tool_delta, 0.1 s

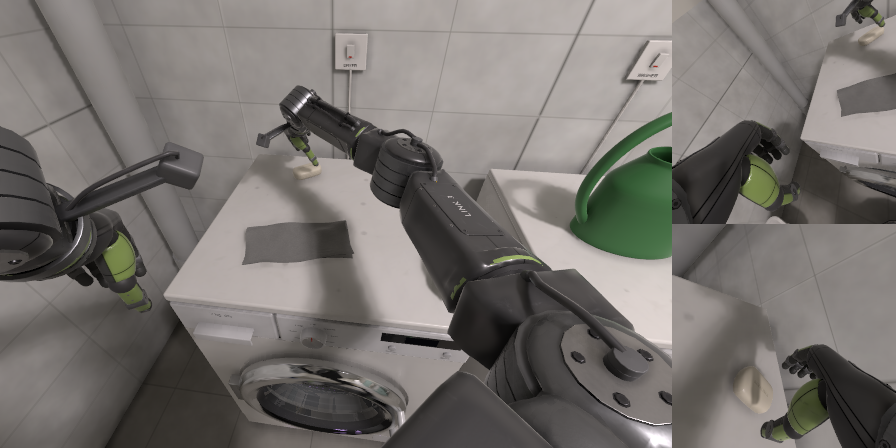R -83 392 744, 31 91 27, -53 -7 84, 80, tips 15 -1 124, 21 94 126, 4 94 125, -12 95 121, -28 96 106. L -232 277 205, 0 100 1, 60 1 -80, 41, tips 15 -19 124, 21 -74 125, 4 -75 125, -13 -75 121, -27 -77 109. Camera 470, 0 66 75, 100 0 0

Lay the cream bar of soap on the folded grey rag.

R499500502500500500501t500499500i500500500m500500500r500501500l500500500 L497504497499499498501t499500500i500500500m500501500l500499500
